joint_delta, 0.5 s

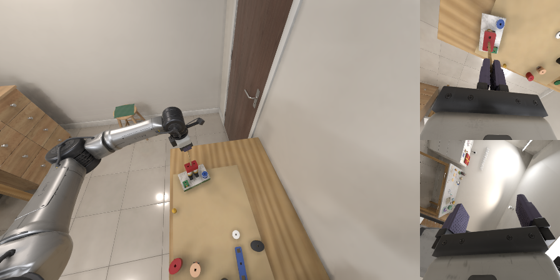R joints 139 6 9 103 143 -54 102, -157 -241 988, -85 49 -20, -41 -35 84, 94. L joints 63 54 -63 107 -105 91 10, 519 286 323, 11 -9 -99, -62 -79 0, 6. Torso joints 489. Base. Head 25 51. Camera 229 33 832, 57 27 -78, 43 -90 0

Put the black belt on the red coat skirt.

L499504501506501500502515 B500500500
